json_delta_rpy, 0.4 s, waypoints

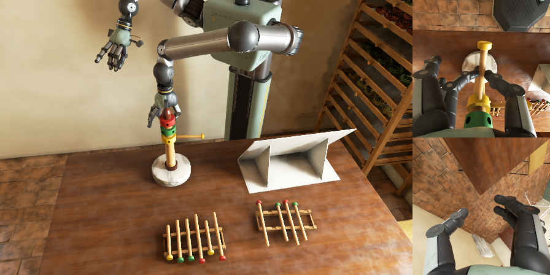R 537 -295 403, 50 0 -87, 82 31 47, 48, tips 0 -34 145, 23 32 146, 0 31 147, -23 102 129. L 511 -48 220, -1 0 -100, -66 75 1, 7, tips 0 14 144, 23 -78 145, 0 -10 146, -23 -78 145. Base. Camera 1223 644 1036, -60 -42 -68, -59 81 2

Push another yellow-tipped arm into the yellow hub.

{"right": {"position": {"x": -0.2, "y": 0.0, "z": 0.1}, "thumb": {"thumb_x": 0.0, "thumb_y": 0.2, "thumb_z": 0.0}, "index": {"index_x": 0.0, "index_y": -0.2, "index_z": 0.7}, "middle": {"middle_x": 0.0, "middle_y": 0.4, "middle_z": 0.1}, "ring": {"ring_x": 0.0, "ring_y": -0.9, "ring_z": 0.7}}, "left": {"position": {"x": 4.8, "y": 3.9, "z": 0.1}, "rotation": {"roll": 0.0, "pitch": -0.1, "yaw": -0.6}, "grip": 0.00, "thumb": {"thumb_x": 0.0, "thumb_y": -9.2, "thumb_z": -3.5}, "index": {"index_x": 0.0, "index_y": 0.1, "index_z": 0.1}, "middle": {"middle_x": 0.0, "middle_y": 14.9, "middle_z": -6.9}, "ring": {"ring_x": 0.0, "ring_y": -0.1, "ring_z": -0.1}}, "base": {"forward": 0.8, "left": 0.2, "turn_left": 0.0}}
